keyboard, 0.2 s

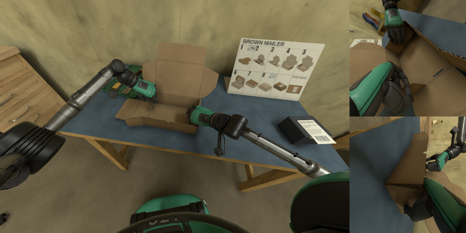R 120 442 358, 15 70 70, -97 -4 24, 18, tips 11 39 122, 19 73 125, 3 70 125, -13 67 121, -27 70 109. L -113 425 442, 6 96 26, -98 0 20, 0, tips 18 -36 105, 20 -50 105, 6 -45 63, -10 -43 56, -22 -41 51. Base. Head -9 43. Camera 1277, 2 77 63, 100 -2 0

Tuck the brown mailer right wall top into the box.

R> d1 r15 s1 i1 j1 x14 thumb -5 -22 12 index 1 13 3 middle 0 8 2 ring 0 2 1
